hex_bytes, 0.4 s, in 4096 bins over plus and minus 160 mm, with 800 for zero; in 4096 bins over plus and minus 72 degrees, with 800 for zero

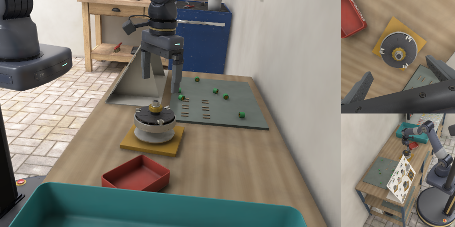R -10 269 742, 0 100 0, -64 0 77, 110. Base. Camera 445, 3 44 90, 100 -7 0

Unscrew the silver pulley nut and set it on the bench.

82780E85C7FE803A135D1800800800
